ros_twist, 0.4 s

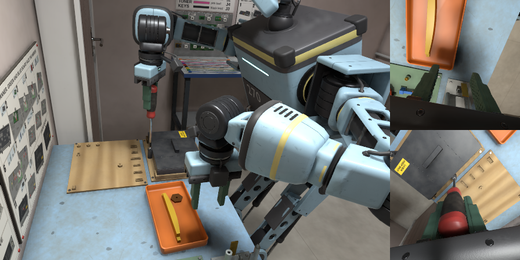R 471 -17 1049, 2 0 -100, 56 83 1, 29. L 394 318 959, 0 0 -100, -100 2 0, 51. Base. Camera 599 758 1399, -30 -82 -48, -95 29 9

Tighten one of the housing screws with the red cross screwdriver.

right_twist: {linear: {x: -0.001, y: 0.008, z: -0.009}, angular: {x: -0.02, y: -0.04, z: 2.24}}
right_gripper: {position: 0.000}
left_twist: {linear: {x: 0.000, y: 0.000, z: 0.000}, angular: {x: 0.00, y: 0.00, z: 0.00}}
left_gripper: {position: 0.051}
cmd_vel: {linear: {x: 0.000, y: 0.000}, angular: {z: 0.000}}
